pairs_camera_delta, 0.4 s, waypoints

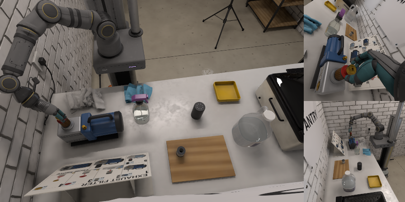R -398 66 774, 1 51 86, 90 37 -22, 35, tips 13 15 105, 18 64 106, 4 63 106. Base. Camera 923, -2 -51 -86

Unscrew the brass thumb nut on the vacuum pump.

rotation rx=+0.9 ry=+27.3 rz=+46.1 grip=+4 thumb thumb_x=+0 thumb_y=-1 thumb_z=+0 index index_x=+0 index_y=+1 index_z=+0 middle middle_x=+0 middle_y=+2 middle_z=+0 | base forward=+1 left=+0 turn_left=+0.0
